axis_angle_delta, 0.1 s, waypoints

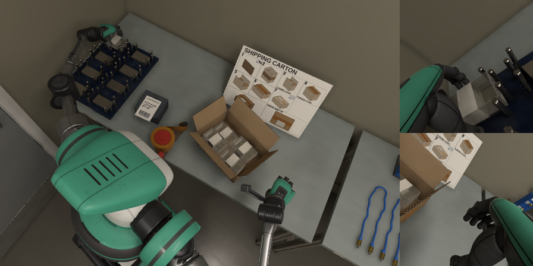R 431 -333 1059, 14 2 -99, 99 8 14, 62, tips 15 8 125, 21 86 125, 4 86 126, -13 86 122, -27 88 109. L 539 725 874, 20 5 -98, -95 -25 -20, 75, tips 15 -2 124, 24 -92 125, 7 -92 125, -10 -40 66, -21 -39 60. Base. Camera -2 -267 2122, 35 24 -91, 69 -72 8

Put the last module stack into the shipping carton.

right position: 0.1 0.1 0.0; rotation: -0.39 0.66 0.64 0.7; gripper: 6.3; thumb: 0.0 0.0 0.0; index: 0.0 0.0 0.0; middle: 0.0 -0.1 0.0; ring: 0.0 0.0 0.0; little: 0.0 -0.1 0.0
left position: 0.1 0.0 0.0; gripper: 6.4; thumb: 0.0 -0.5 0.0; index: 0.0 0.5 0.0; middle: 0.0 0.5 0.0; ring: 0.0 0.0 0.0; little: 0.0 0.1 -0.1
base: 0.0 0.0 0.0
